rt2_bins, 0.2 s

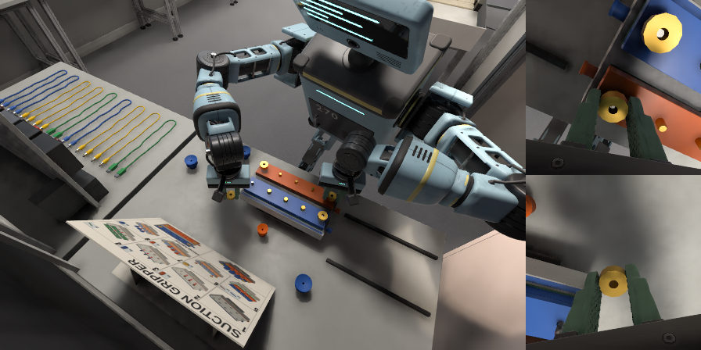R 578 -81 99, 2 -2 -100, 69 -72 2, 25. L 385 149 114, -1 -1 -100, 47 -88 0, 27. Base. Camera 807 221 729, -45 -36 -82, -66 75 3

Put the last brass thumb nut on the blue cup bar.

0 110 137 146 129 129 153 217 128 128 128 128 128 128 217 128 128 128
